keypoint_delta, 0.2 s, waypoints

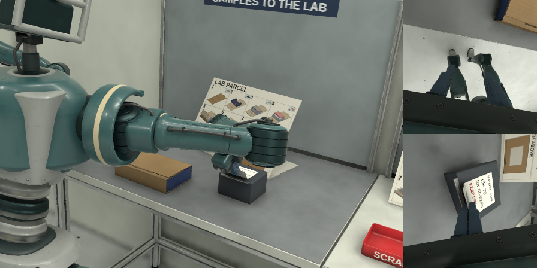R 135 560 1225, 32 82 48, 46 -58 68, 0. L -388 517 1321, 20 97 -14, 81 -25 -53, 55. Base. Camera 665, 2 34 94, 100 -6 0

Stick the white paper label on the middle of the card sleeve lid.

R501484506500499501496505495 L499499500 B500500500
